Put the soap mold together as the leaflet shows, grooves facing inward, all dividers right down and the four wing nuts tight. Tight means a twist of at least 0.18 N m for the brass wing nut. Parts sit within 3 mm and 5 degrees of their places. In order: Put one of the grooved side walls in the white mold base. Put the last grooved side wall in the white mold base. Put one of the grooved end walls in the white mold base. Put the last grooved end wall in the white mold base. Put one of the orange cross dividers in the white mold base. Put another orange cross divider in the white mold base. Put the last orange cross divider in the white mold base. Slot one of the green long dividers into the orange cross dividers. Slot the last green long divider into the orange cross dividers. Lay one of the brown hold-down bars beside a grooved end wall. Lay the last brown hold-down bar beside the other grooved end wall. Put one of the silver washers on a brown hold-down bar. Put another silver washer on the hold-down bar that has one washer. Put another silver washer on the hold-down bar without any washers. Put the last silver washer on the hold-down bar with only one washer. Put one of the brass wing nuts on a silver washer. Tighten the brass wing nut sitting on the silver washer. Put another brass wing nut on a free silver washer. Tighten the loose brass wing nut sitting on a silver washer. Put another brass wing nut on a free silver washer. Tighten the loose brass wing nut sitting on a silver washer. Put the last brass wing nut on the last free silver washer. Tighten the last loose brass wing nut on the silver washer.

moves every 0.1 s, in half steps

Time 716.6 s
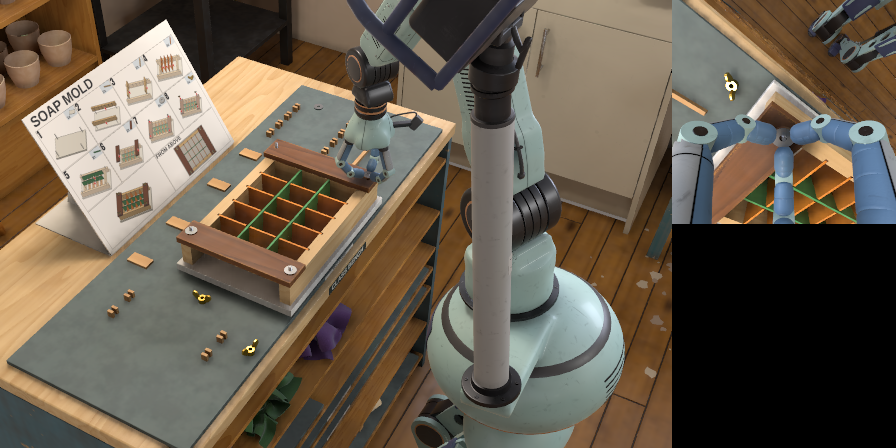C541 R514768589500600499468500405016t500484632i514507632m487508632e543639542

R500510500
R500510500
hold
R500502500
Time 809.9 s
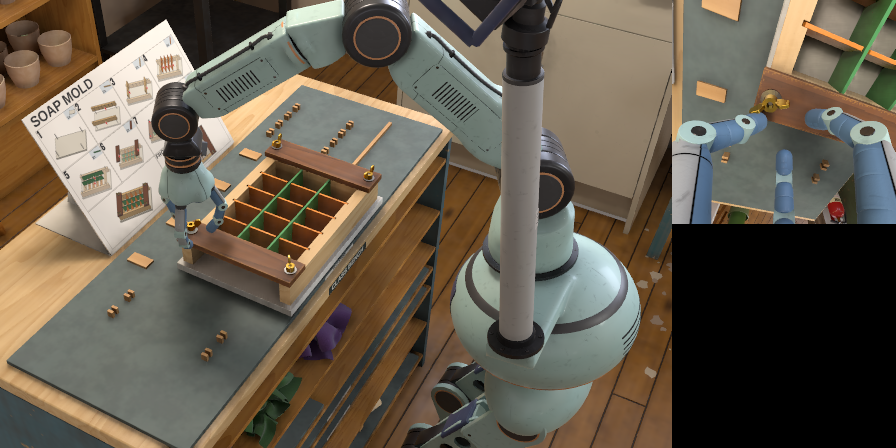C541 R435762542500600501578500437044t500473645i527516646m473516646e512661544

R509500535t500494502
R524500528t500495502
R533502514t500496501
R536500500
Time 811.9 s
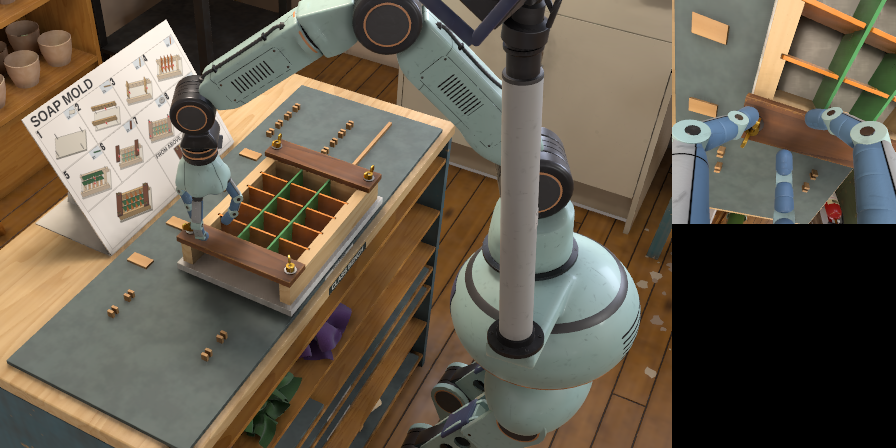C541 R442762547500600501578501437050t500464647i527516646m473516646e517656546

R514500467t500504500
R498500463t500505499
R483500469t500506499
R470500477t500505499
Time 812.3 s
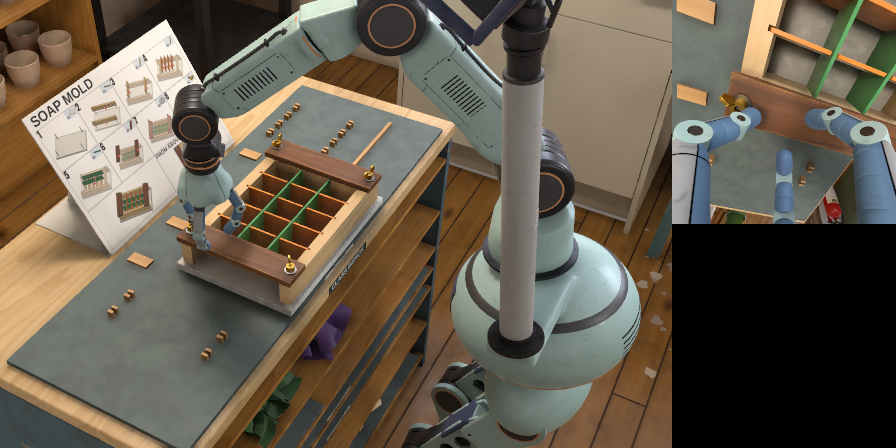C541 R443762541500600501577500437048t500466647i527516646m473516646e517656544

R465502490t500503499
R464502506
R473502522t500498500
R484500533t500496501
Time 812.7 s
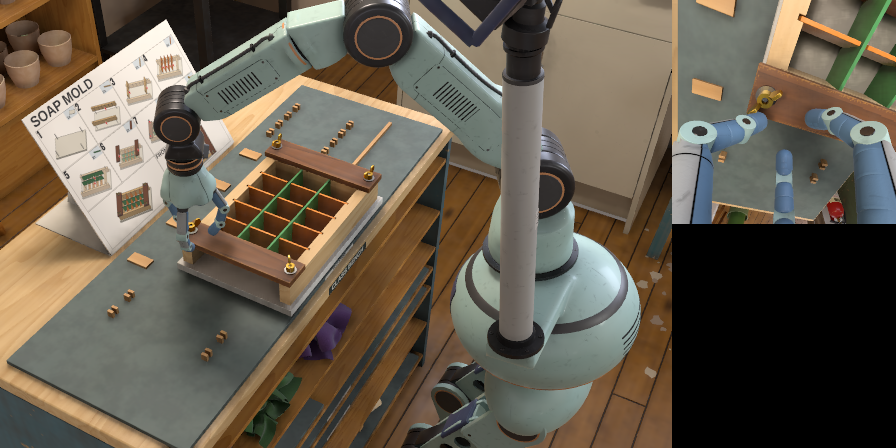C541 R436762541500600501578500437043t500473645i527516646m473516646e513661544

R498500535t500495502
R513502534t500494502
R527502524t500494502
R537500511
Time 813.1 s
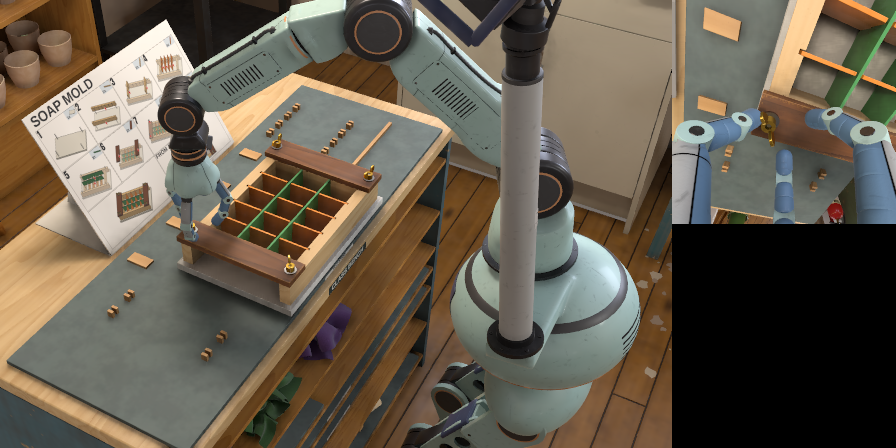C541 R437762547500600500578500437047t500468647i527516646m473516646e514659547

R535498496
R530500481
R517500470t500503499
R504500463t500505498
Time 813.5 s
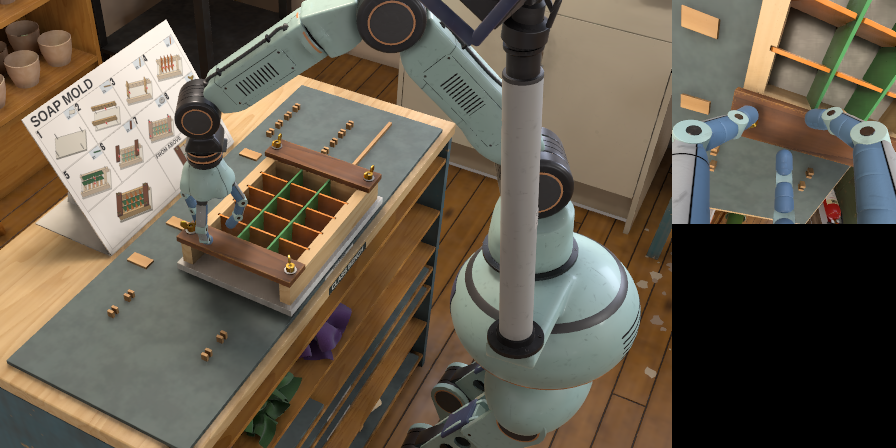C541 R444762544500600501578501437050t500463648i527516646m473516646e518656545

R489500466
R476500472t500505498
R465500486t500503499
R461502501t500501500
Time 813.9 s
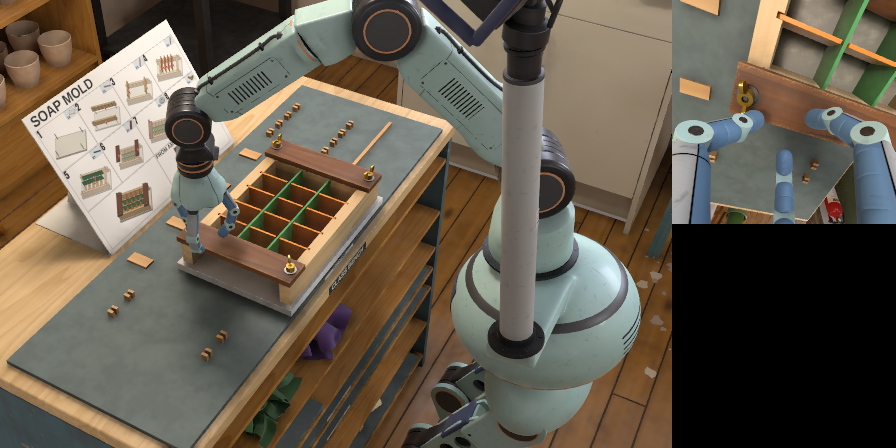C541 R440762539500600501577500437045t500471645i527516646m473516646e515658543

R469502517t500499501
R479502531
R494502536t500496502
R509502535t500494502
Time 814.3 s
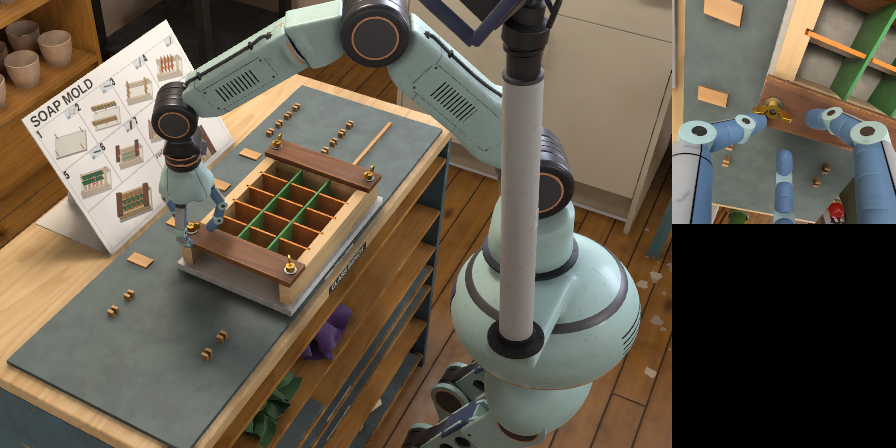C541 R435762544500600501578500437044t500472646i527516646m473516646e512661545

R522500527t500494502
R531500513
R529500502
R515500499
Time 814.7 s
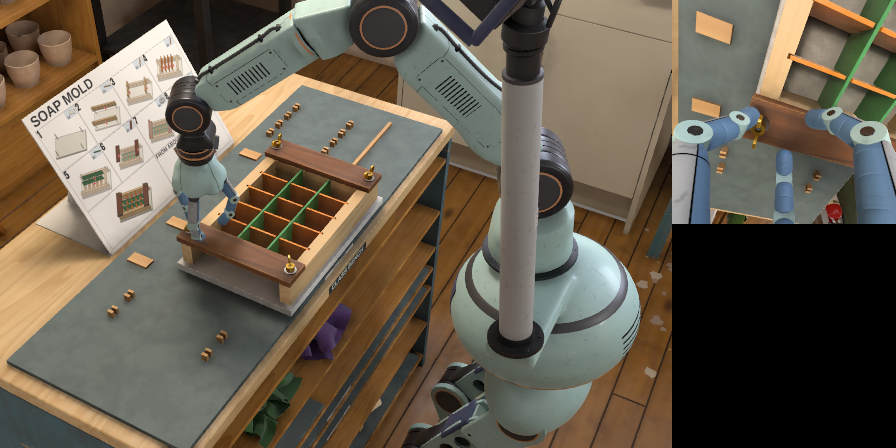C541 R440762547500600501578500437049t500465648i527516646m473516646e516658547

R496500501t500502499
R480500502t500503499
R469500504t500503499
R465500504
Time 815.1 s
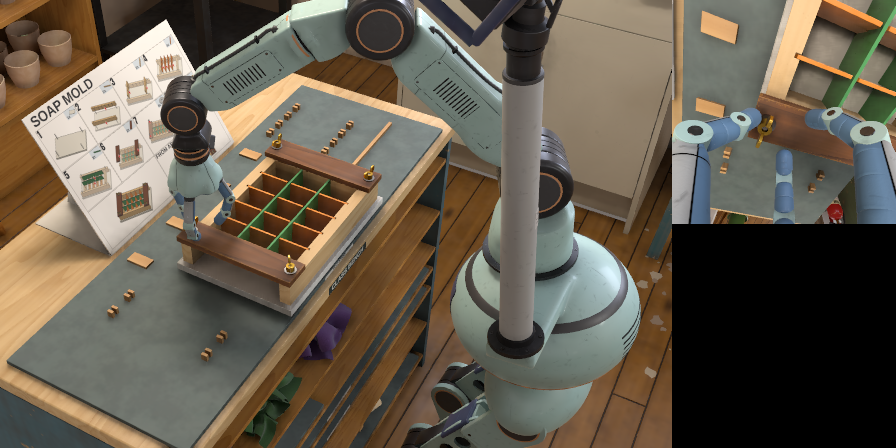C541 R437762548500600501578500437047t500467647i527516646m473516646e513660547

R471506503
R487514502
R497514501
hold
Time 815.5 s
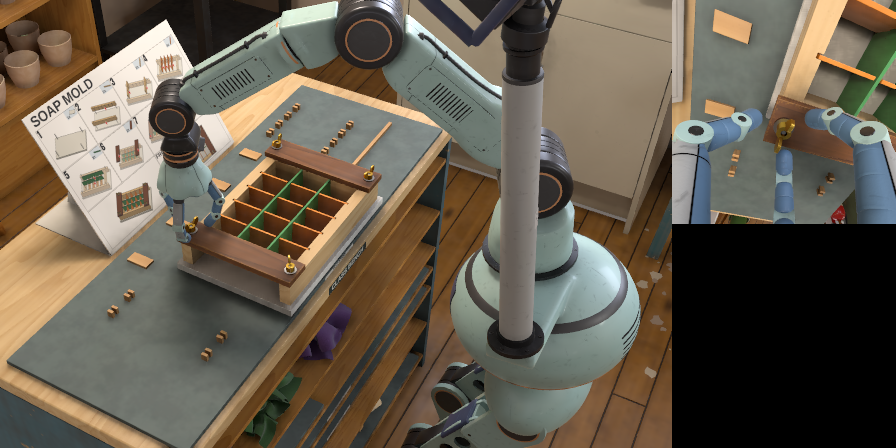C541 R433765548500600501578500437047t500468647i527516646m473516646e510663547

hold
hold
Rt500512500i490494500m510494500
hold
Rt500512500i490494500m510494500
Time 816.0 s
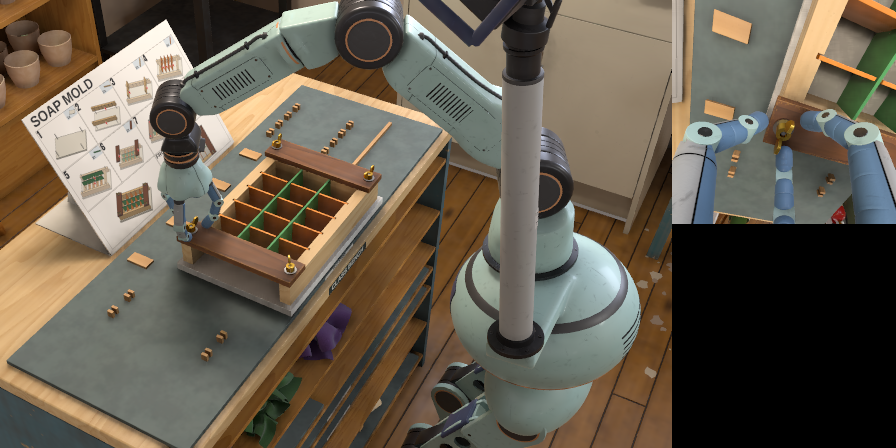C541 R433765548500600501578500437036t500474647i523513647m477513647e510663547

Rt500512500i489494500m511494500
Rt500503499i496498499m503498499
Rt500509495i488493493m513492493
R500502500t500516489i479488484m522487484
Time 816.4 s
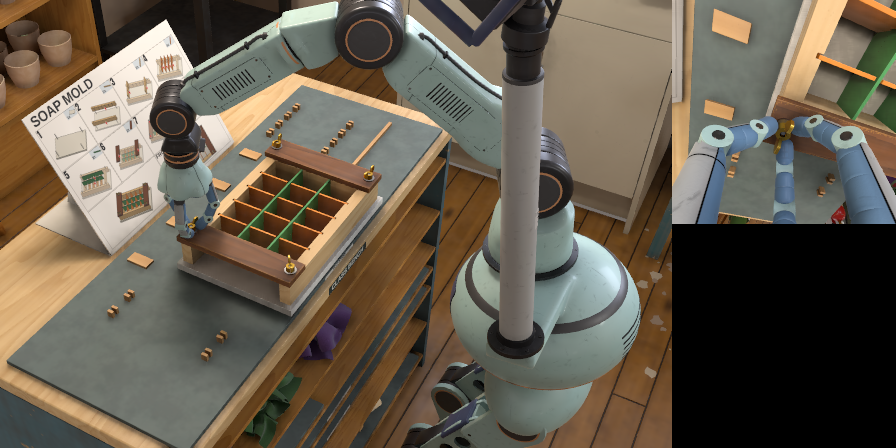C541 R433765548500600501578500437013t500485646i512507645m488508646e510663547

Rt500522486i474485479m527484479
R500498500500522500500i476486481m523485481
R500498500500562500500t500520488i477486482
R500498500499590502500i477487483m523484482
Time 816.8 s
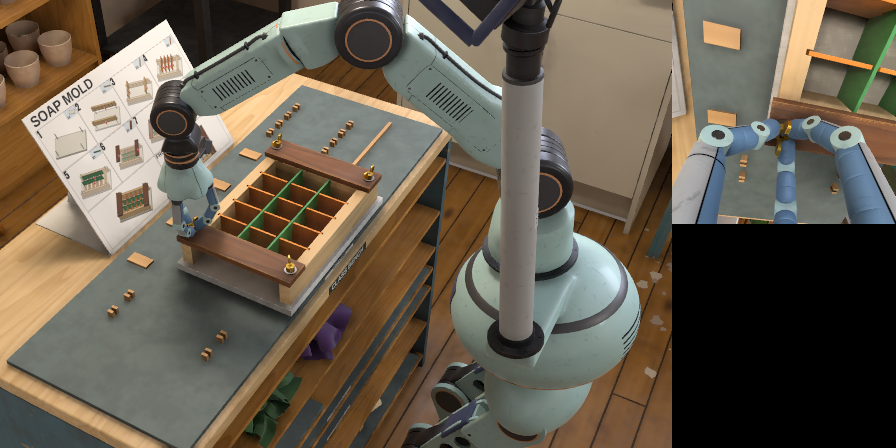C541 R433765548500600500562500422008t500487644i510505643m491509644e510663547

R500498500501598503500m522482482
R500498500502600501500i476489483m520480482
R500498500500600500500
R499498502500600500500m516476482
